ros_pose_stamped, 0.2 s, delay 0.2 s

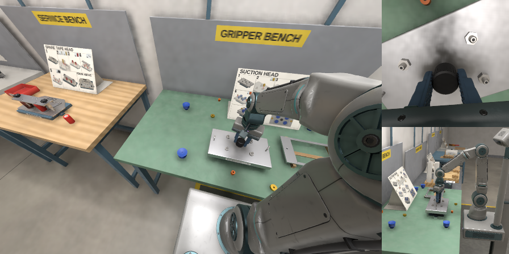R 385 29 97, 0 0 -100, 29 96 0, 35. Base. Head 14 49. Camera -1 170 589, 64 16 -75, 25 -97 0
pose: {position: {x: 0.3847, y: 0.0288, z: 0.0975}, orientation: {x: -0.148, y: -0.989, z: 0.001, w: 0.001}}
gripper: {position: 0.0353}
base: {forward: 0.0000, left: 0.0000, turn_left: 0.000}
head: {pan: 0.251, tilt: 0.852}

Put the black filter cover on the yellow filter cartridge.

pose: {position: {x: 0.3858, y: 0.0280, z: 0.0949}, orientation: {x: -0.148, y: -0.989, z: 0.001, w: 0.001}}
gripper: {position: 0.0253}
head: {pan: 0.249, tilt: 0.851}
